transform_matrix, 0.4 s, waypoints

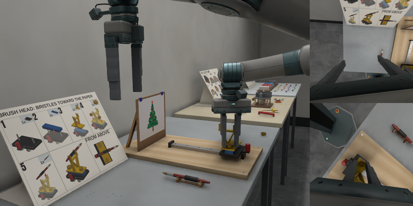R 438 -105 880, 0 0 -100, 95 32 0, 34. L 673 264 1121, 0 0 -100, 0 -100 0, 128. Base. Camera 387 915 1214, 31 -94 -18, -95 -31 -3
right matrix: -0.320 0.947 0.002 0.438 0.947 0.320 0.002 -0.105 0.002 0.002 -1.000 0.880; gripper: 0.034
left matrix: 1.000 0.001 -0.002 0.673 0.001 -1.000 0.000 0.264 -0.002 0.000 -1.000 1.121; gripper: 0.128
base: 0.000 0.000 0.000

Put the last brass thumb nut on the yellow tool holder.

right matrix: -0.318 0.948 0.001 0.439 0.948 0.318 0.002 -0.105 0.002 0.001 -1.000 0.894; gripper: 0.031
left matrix: 1.000 0.001 -0.002 0.673 0.001 -1.000 0.001 0.264 -0.002 -0.001 -1.000 1.120
base: 0.000 0.000 0.001
